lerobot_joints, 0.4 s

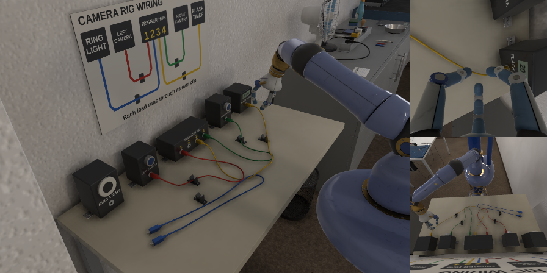R joints 15 71 -54 58 -106 -70 158, 629 -353 846, 33 9 -94, 67 -72 17, 32, tips 0 -23 147, 21 12 147, -21 12 147. Torso joints 501. Base. Camera 72 730 1456, 53 -66 -54, -80 -60 -5
{"j1.pos": 15.0, "j2.pos": 70.6, "j3.pos": -54.4, "j4.pos": 57.5, "j5.pos": -106.1, "j6.pos": -69.5, "j7.pos": 158.0, "grip.pos": 22, "thumb_x.pos": 0.0, "thumb_y.pos": -23.3, "thumb_z.pos": 146.6, "index_x.pos": 21.4, "index_y.pos": 12.2, "index_z.pos": 146.5, "middle_x.pos": -20.5, "middle_y.pos": 11.9, "middle_z.pos": 146.6, "t1.pos": 501.3, "forward.pos": 0.0, "left.pos": 0.0, "turn_left.pos": 0.0}

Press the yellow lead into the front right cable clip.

{"j1.pos": 20.1, "j2.pos": 77.2, "j3.pos": -55.3, "j4.pos": 36.9, "j5.pos": -115.9, "j6.pos": -82.5, "j7.pos": 142.0, "grip.pos": 22, "thumb_x.pos": 0.0, "thumb_y.pos": -23.3, "thumb_z.pos": 146.6, "index_x.pos": 20.8, "index_y.pos": 11.9, "index_z.pos": 146.3, "middle_x.pos": -20.5, "middle_y.pos": 11.8, "middle_z.pos": 146.7, "t1.pos": 501.4, "forward.pos": 0.2, "left.pos": 0.0, "turn_left.pos": 0.0}
